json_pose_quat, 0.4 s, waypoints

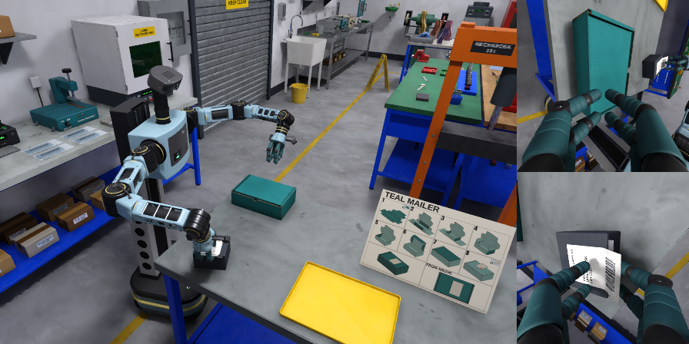R 418 -471 101, -5 42 -91, 11 -90 -42, 34, tips 19 -25 131, 19 25 131, -19 25 132, -19 -25 131. L 541 119 172, -16 -65 -74, -18 -72 67, 4, tips 19 10 131, 19 -10 131, -19 -10 131, -19 10 131. Base. Camera 765 -1292 950, -17 84 -51, 98 21 2
{"right": {"position": [0.418, -0.471, 0.101], "rotation": [0.216, -0.974, -0.061, 0.013], "gripper": 0.034, "thumb": [0.019, -0.025, 0.131], "index": [0.019, 0.025, 0.131], "middle": [-0.019, 0.025, 0.132], "ring": [-0.019, -0.025, 0.131]}, "left": {"position": [0.541, 0.119, 0.172], "rotation": [0.357, 0.926, -0.113, -0.043], "gripper": 0.004, "thumb": [0.019, 0.010, 0.131], "index": [0.019, -0.010, 0.131], "middle": [-0.019, -0.010, 0.131], "ring": [-0.019, 0.010, 0.131]}, "base": [0.000, 0.000, 0.000]}

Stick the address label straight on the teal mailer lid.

{"right": {"position": [0.418, -0.471, 0.103], "rotation": [0.217, -0.974, -0.061, 0.014], "gripper": 0.032, "thumb": [0.019, -0.023, 0.131], "index": [0.019, 0.023, 0.131], "middle": [-0.019, 0.022, 0.132], "ring": [-0.019, -0.022, 0.131]}, "left": {"rotation": [0.357, 0.926, -0.112, -0.043], "thumb": [0.019, 0.010, 0.130]}}
